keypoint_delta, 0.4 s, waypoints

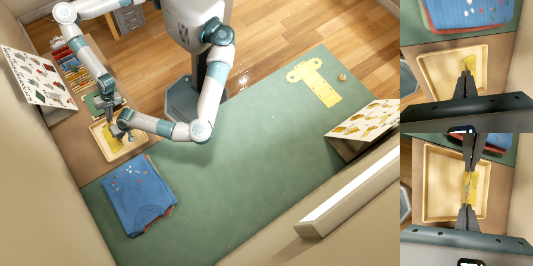R -480 1347 587, -17 93 -33, -83 -32 -47, 3. L -413 1345 486, -37 93 -2, -77 -32 -55, 3. Base. Camera 1452, 1 94 35, 100 -1 0

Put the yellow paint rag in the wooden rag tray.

R526530517481493489489494494 L527530518490494492482494487
